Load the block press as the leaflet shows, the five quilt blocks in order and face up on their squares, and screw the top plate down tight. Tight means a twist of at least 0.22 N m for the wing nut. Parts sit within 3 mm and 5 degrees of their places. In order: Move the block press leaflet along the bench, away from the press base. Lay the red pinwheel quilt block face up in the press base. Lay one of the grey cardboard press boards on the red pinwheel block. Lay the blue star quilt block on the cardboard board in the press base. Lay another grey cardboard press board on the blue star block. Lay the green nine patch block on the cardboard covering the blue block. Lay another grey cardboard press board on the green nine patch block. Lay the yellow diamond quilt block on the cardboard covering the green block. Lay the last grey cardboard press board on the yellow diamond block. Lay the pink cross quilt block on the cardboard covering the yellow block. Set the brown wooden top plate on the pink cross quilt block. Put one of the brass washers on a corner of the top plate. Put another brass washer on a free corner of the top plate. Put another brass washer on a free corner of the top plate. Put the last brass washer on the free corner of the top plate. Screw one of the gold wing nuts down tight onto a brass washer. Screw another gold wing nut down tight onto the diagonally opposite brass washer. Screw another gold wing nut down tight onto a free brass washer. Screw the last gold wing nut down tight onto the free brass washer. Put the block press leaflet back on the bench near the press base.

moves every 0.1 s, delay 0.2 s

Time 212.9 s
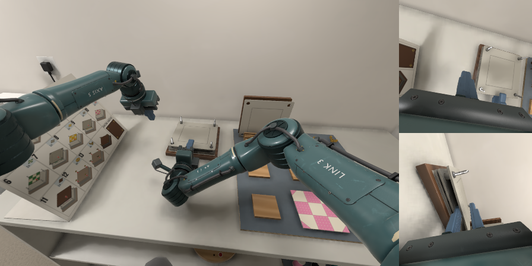C537 R488607372516507598502400506021e540559317 L452591389514590540599491486000e420540295 E488538

R497498489
R498499492
R499500494
hold
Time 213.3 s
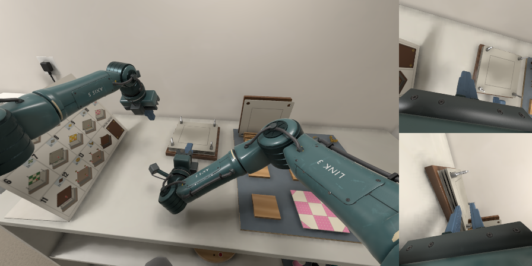C537 R487607367516507598502400507021e540559317 L452591389514590540599491486000e420540295 E488538

hold
hold
R502499498499500502479e501495501 L501500500
R505497496497500504500 L502500499
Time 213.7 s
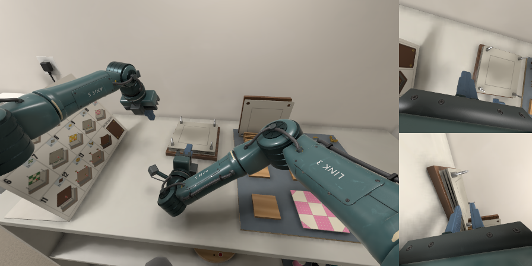C537 R487607366516507598502400507021e540560317 L452591389514590540599491486000e420540295 E488538

R510495494495501507500 L503500497
R514495492493501510500 L504501496
R517493490492501512500 L504500496
R518492489491502514500 L505500495
